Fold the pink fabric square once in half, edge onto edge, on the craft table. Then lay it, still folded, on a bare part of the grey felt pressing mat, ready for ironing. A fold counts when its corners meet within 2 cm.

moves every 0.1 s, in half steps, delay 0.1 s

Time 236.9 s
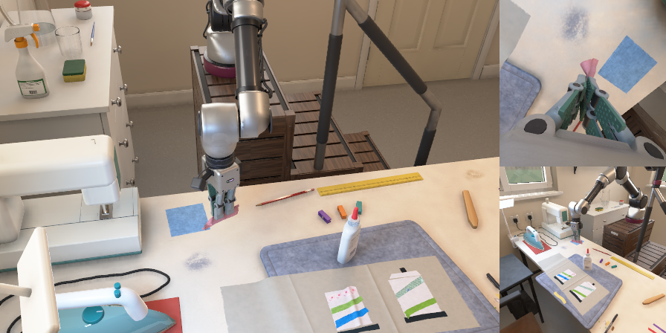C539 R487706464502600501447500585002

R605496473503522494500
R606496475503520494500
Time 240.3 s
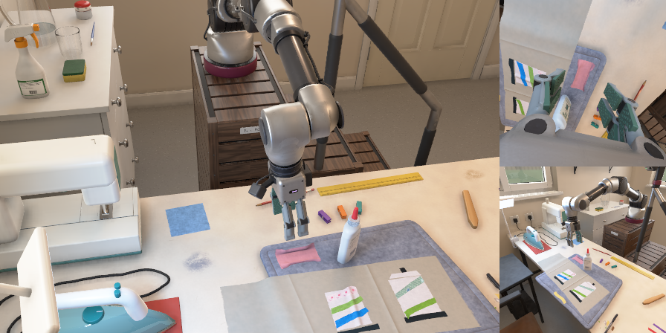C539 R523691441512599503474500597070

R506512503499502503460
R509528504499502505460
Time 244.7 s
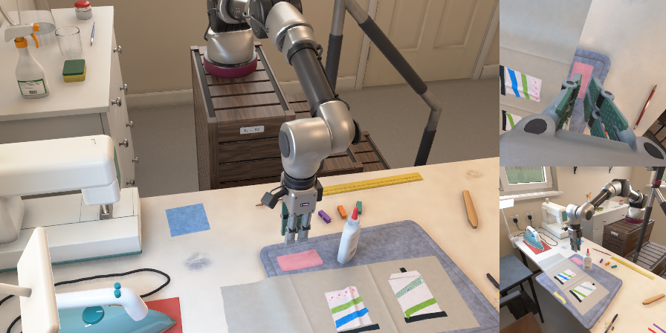C539 R526698441500600500477500597030

R490470503
hold
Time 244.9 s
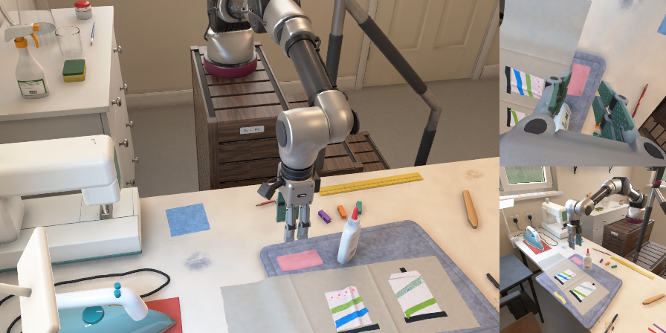C539 R524693441500600500477500597058

hold
hold
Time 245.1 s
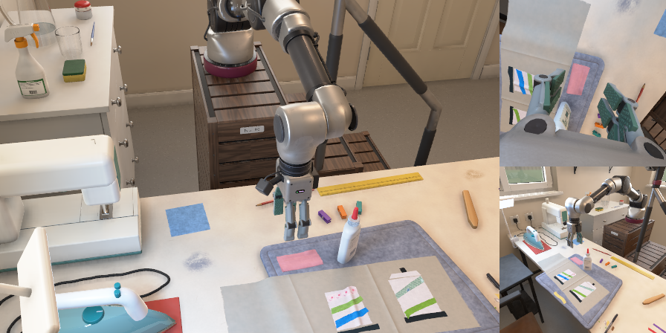C539 R523692441500600500477501597069

hold
hold
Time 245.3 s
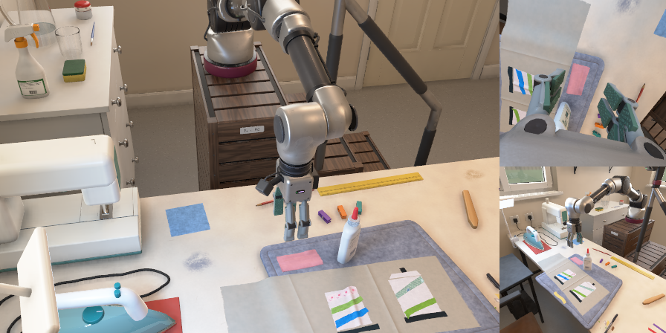C539 R523692441500600500477500597069

hold
hold
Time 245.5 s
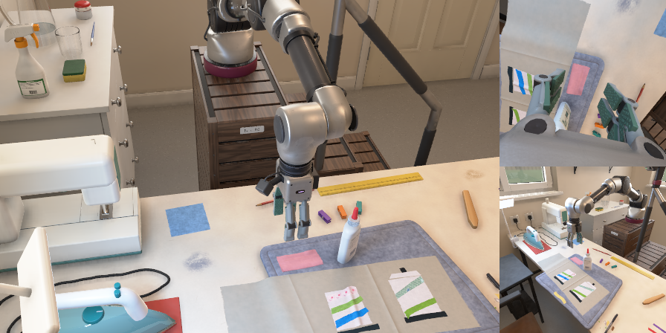C539 R523692441500600500477500597069

hold
hold
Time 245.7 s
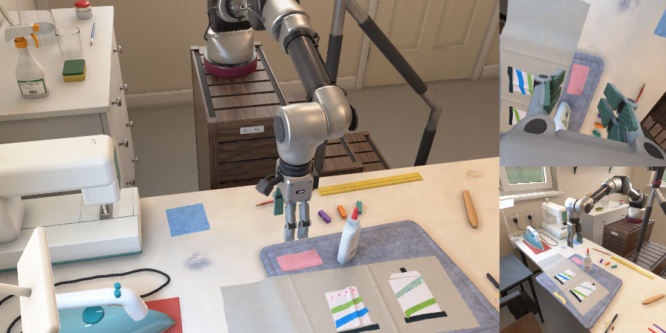C539 R523692441500600500477500597069

hold
hold
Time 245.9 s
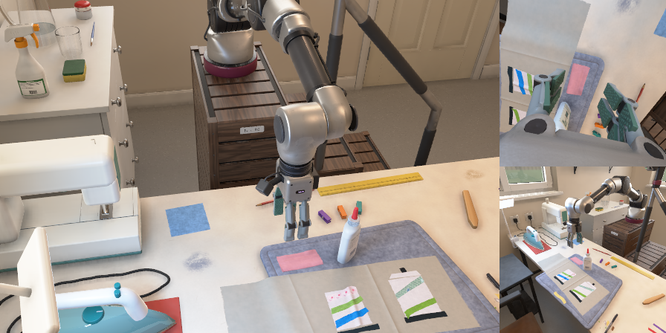C539 R523692441500600500477500597069

done
